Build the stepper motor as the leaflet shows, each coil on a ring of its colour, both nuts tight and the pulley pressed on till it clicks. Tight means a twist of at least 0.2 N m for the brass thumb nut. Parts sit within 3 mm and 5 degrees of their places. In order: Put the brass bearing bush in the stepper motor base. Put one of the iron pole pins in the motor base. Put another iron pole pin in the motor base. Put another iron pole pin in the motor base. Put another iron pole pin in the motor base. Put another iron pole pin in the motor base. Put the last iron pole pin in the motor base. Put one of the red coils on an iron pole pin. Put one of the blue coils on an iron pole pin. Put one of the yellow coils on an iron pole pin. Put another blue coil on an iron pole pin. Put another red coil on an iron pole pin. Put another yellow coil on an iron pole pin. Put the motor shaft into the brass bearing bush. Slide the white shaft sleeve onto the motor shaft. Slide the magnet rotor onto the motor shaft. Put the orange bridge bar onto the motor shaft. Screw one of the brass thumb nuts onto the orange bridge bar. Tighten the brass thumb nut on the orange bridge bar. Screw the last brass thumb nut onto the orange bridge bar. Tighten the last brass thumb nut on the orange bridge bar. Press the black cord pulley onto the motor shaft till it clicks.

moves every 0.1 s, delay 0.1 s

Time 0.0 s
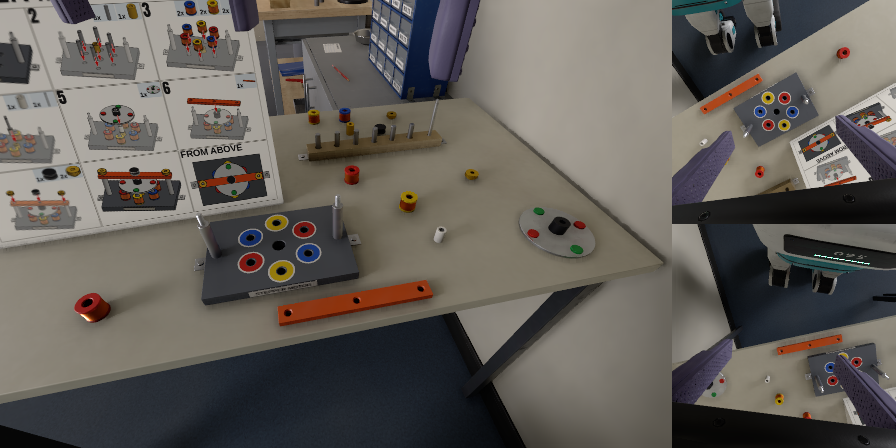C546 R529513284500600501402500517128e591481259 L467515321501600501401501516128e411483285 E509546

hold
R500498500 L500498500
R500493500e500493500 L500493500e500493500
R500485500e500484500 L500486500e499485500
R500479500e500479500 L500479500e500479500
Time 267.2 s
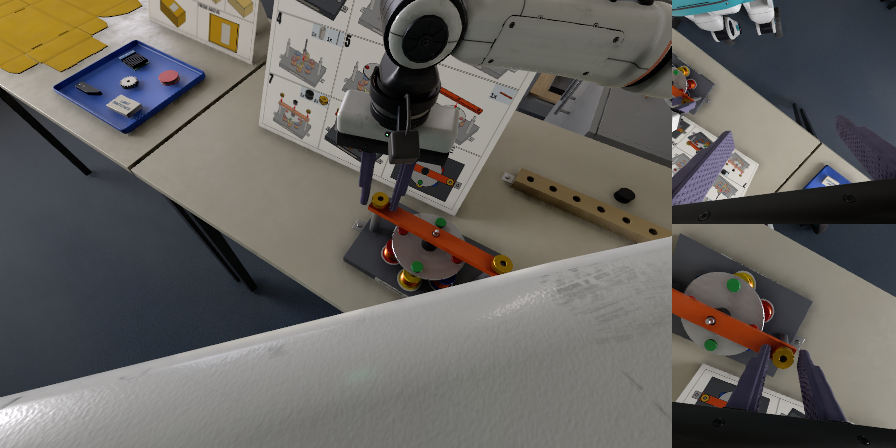C560 R518602320500600501402499517035e592543314 L435509305501600501403501476128e398478249 E486560

R500499501500446500500
R500500500500446500500
R500500500500446500500e501497500
R500500500500445500500
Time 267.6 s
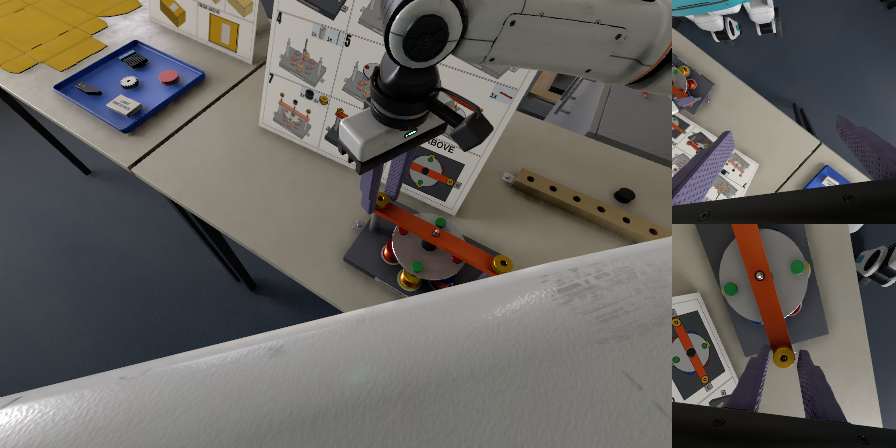C560 R518602320499600500421499439035e593542314 L435509305501600501403501476128e398478249 E486560

R500500500500446500500
R500501500500446500500
R500500500500446500500e499495501
R500500500500446500500
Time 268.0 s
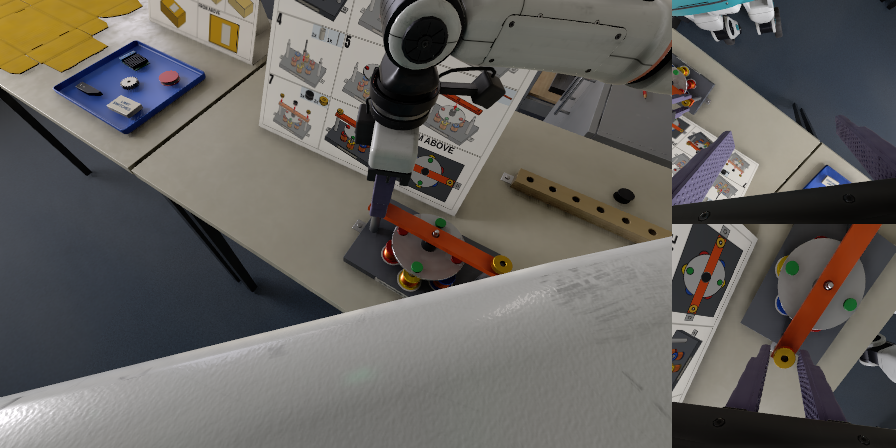C560 R518602320499600499491499400035e593542314 L435509305501600501403501476128e398478249 E486560

R500499500500446500500
R500500499500446500500
R500500499500446500500
R500500500500446501500
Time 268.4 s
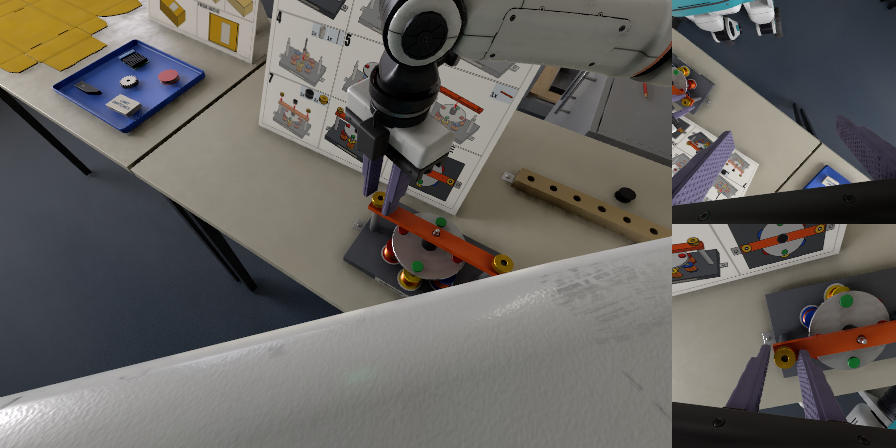C560 R518601320500600499567499426035e592540315 L435509305501600501403501476128e399478249 E486560

R500500500500446501500e503497499
R500500500500446500500
R500500500501445500500
R500500501500445500500
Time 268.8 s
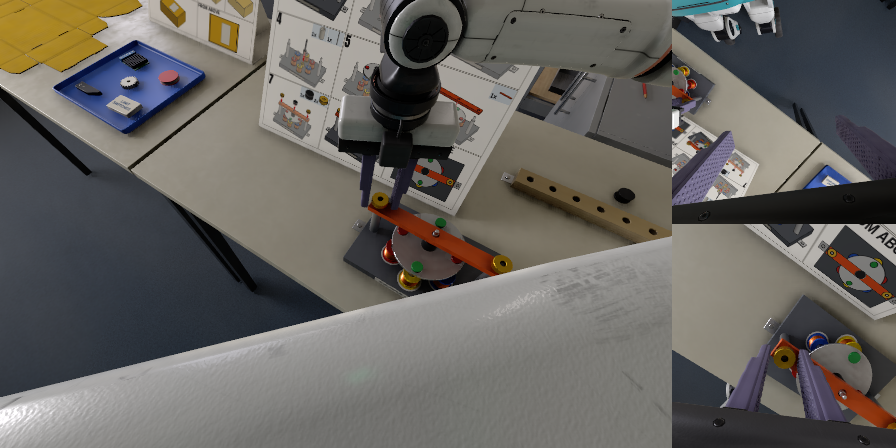C560 R518602320501600499600499499035e592539315 L435509305501600501403501476128e398478249 E486560

R500500501500446500500e502496500
R500500500500446500465
R500500500500446500500
R500500500500450500500
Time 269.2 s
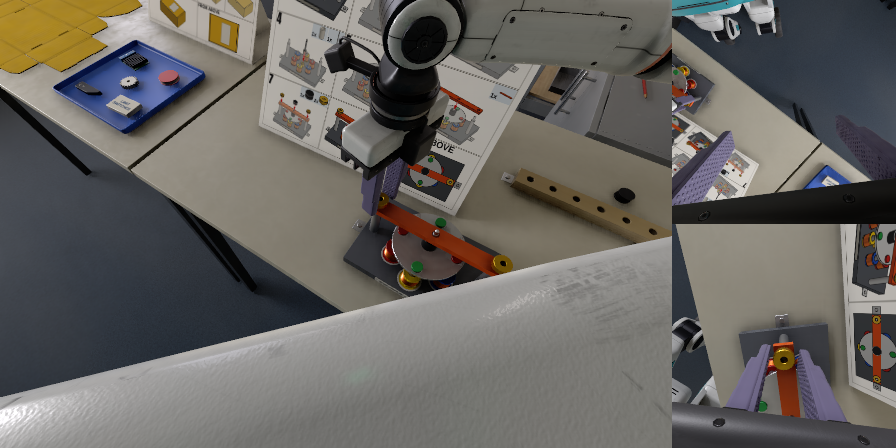C560 R518602320501600500568499573035e592538315 L435509305501600501403501476128e398478249 E486560

R500500500500469501500
hold
R500500500500499500500
hold
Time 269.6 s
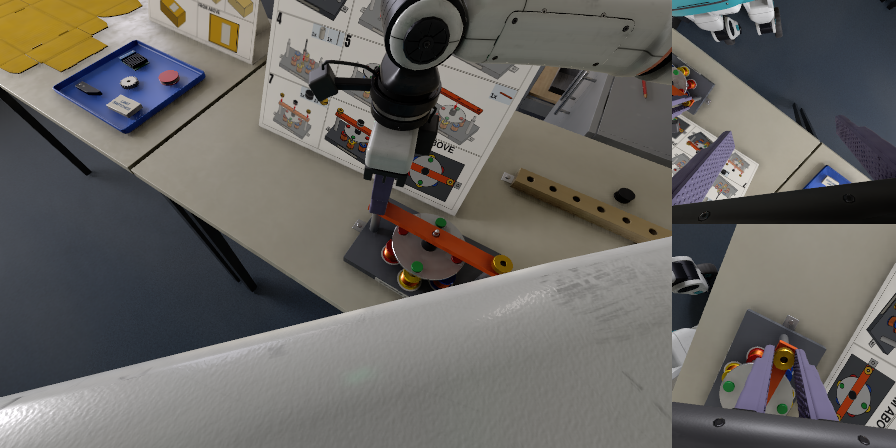C560 R518602320501600501526499597024e593539314 L435509305501600501403501476128e398478249 E486560

hold
hold
R500500500500523500500
R500500500500546500500
R500500500500553500500e501499500
